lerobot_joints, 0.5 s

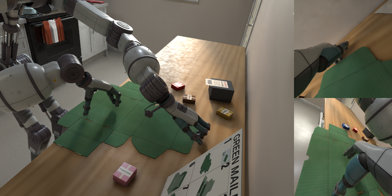R joints 52 48 -39 121 63 -68 -10, 584 -125 880, 1 2 -100, 50 87 2, 119, tips 22 -14 152, 30 130 154, 6 130 154. L joints 93 0 -84 49 23 -65 66, 974 -94 843, 16 20 -97, -98 -8 -18, 0, tips 83 -118 99, 33 -101 130, 7 -105 138. Torso joints 477. Base. Camera 1033 -780 1416, -29 80 -52, 92 38 7
{"right_j1.pos": 52.0, "right_j2.pos": 48.4, "right_j3.pos": -39.2, "right_j4.pos": 121.1, "right_j5.pos": 63.5, "right_j6.pos": -67.6, "right_j7.pos": -9.7, "right_grip.pos": 100, "right_thumb_x.pos": 21.9, "right_thumb_y.pos": -14.0, "right_thumb_z.pos": 151.8, "right_index_x.pos": 30.4, "right_index_y.pos": 129.6, "right_index_z.pos": 153.6, "right_middle_x.pos": 5.7, "right_middle_y.pos": 130.0, "right_middle_z.pos": 154.3, "left_j1.pos": 93.1, "left_j2.pos": 0.2, "left_j3.pos": -84.1, "left_j4.pos": 48.6, "left_j5.pos": 22.6, "left_j6.pos": -65.4, "left_j7.pos": 65.7, "left_grip.pos": 0, "left_thumb_x.pos": 83.2, "left_thumb_y.pos": -117.6, "left_thumb_z.pos": 98.8, "left_index_x.pos": 32.8, "left_index_y.pos": -100.6, "left_index_z.pos": 129.9, "left_middle_x.pos": 6.7, "left_middle_y.pos": -105.1, "left_middle_z.pos": 137.5, "t1.pos": 477.2, "forward.pos": 0.0, "left.pos": 0.0, "turn_left.pos": 0.0}

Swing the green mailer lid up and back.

{"right_j1.pos": 52.0, "right_j2.pos": 48.3, "right_j3.pos": -39.2, "right_j4.pos": 121.0, "right_j5.pos": 63.5, "right_j6.pos": -67.7, "right_j7.pos": -9.7, "right_grip.pos": 100, "right_thumb_x.pos": 21.9, "right_thumb_y.pos": -14.1, "right_thumb_z.pos": 152.1, "right_index_x.pos": 30.3, "right_index_y.pos": 129.6, "right_index_z.pos": 153.7, "right_middle_x.pos": 5.6, "right_middle_y.pos": 129.5, "right_middle_z.pos": 155.0, "left_j1.pos": 93.1, "left_j2.pos": 0.0, "left_j3.pos": -84.0, "left_j4.pos": 48.2, "left_j5.pos": 22.9, "left_j6.pos": -65.3, "left_j7.pos": 65.4, "left_grip.pos": 0, "left_thumb_x.pos": 83.2, "left_thumb_y.pos": -117.6, "left_thumb_z.pos": 98.8, "left_index_x.pos": 33.8, "left_index_y.pos": -100.6, "left_index_z.pos": 128.9, "left_middle_x.pos": 6.3, "left_middle_y.pos": -104.3, "left_middle_z.pos": 137.7, "t1.pos": 477.1, "forward.pos": -17.1, "left.pos": 0.0, "turn_left.pos": 0.0}
